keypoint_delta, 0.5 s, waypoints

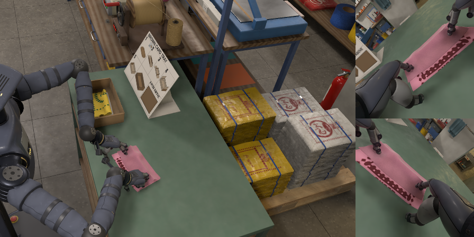R -45 1414 929, 0 100 2, 75 -2 67, 79, tips 15 17 125, 22 109 123, 4 111 124, -10 40 66, -22 39 59. L -154 1415 1089, 3 100 0, -90 3 -43, 78, tips 15 -17 124, 21 -109 123, 4 -111 124, -10 -40 66, -21 -39 60. Base. Camera 2270, 8 72 69, 99 -11 0

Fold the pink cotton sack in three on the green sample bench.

R500491500504500503497500497t500500500i500501500m500500500r500500500l500500500 L501489499495501499503500503t500501500i500498500m500500500r500500500l501500499 B500500500
